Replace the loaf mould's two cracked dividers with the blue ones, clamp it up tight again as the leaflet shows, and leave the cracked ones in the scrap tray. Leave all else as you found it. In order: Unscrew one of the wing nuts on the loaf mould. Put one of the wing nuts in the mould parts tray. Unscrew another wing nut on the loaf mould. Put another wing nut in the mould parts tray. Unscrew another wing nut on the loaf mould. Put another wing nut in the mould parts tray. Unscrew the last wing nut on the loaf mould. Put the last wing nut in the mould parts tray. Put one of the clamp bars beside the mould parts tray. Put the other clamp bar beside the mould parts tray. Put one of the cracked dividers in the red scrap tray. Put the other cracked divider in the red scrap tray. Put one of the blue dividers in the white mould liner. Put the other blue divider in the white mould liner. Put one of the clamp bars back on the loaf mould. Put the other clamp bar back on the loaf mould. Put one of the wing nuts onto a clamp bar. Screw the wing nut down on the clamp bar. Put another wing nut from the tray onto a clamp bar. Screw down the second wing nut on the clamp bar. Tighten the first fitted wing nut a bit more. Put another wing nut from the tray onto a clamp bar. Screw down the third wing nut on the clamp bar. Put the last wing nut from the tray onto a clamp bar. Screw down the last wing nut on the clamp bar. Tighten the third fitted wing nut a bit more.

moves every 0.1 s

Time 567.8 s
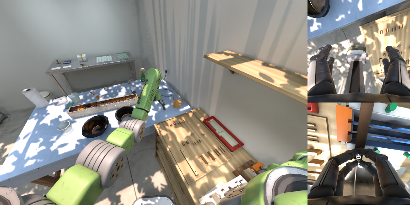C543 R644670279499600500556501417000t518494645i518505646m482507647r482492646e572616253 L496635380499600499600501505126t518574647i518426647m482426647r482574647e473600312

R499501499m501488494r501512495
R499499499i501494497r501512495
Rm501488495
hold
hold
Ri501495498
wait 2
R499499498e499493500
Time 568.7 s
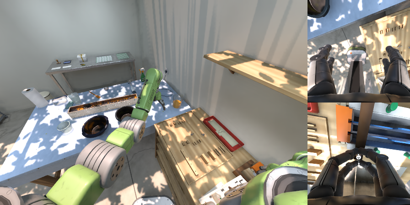C543 R644670279499600500556501417000t518494645i518506646m482507646r482492646e572616253 L496635380499600499600501505126t518574647i518426647m482426647r482574647e473600312

Re499487499
R499499498501500499500i501494497m501487494e499485500
Re499486500 Le500502501
Rm500488495
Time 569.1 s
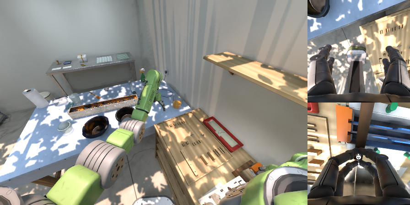C543 R644672279499600500556501417000t518494645i518505645m482506646r482492646e571612253 L496637380499600499600501505126t518574647i518426647m482426647r482574647e473601311

Rt500505498i500493497m500487494r500513494
R499499499t500506497i500492496m500485493r500515493
Rt500505498i500493497m500486494r500513494
Rt500503499i500495498m500488494r500512495
Ri500496499m500490496r500509496
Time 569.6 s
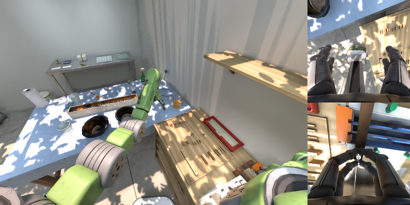C543 R644671279499600500556501417000t519494645i518505646m482507646r482492646e571610253 L496636380499600499600501505126t518574647i518426647m482426647r482574647e473600312

R498499498t500501499i500498499m500496498r500504498
R496499498500502500500t500500499i500500499m500501500r500499500
R496499498500516500500t500499500i500501500m500501500e500513500
R497499498500533500500
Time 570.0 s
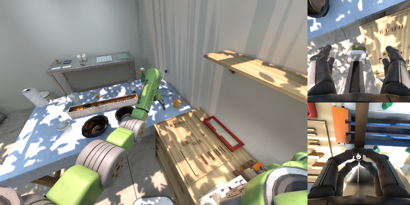C543 R643670279499600500543501410000t519492646i518507646m482509647r482491646e570611252 L496635380499600499600501505126t518574647i518426647m482426647r482574647e472599312

R497499498500546500500
R497499498500554500500i500500499
R498500499500558500500t499502499
R498500499501558500500
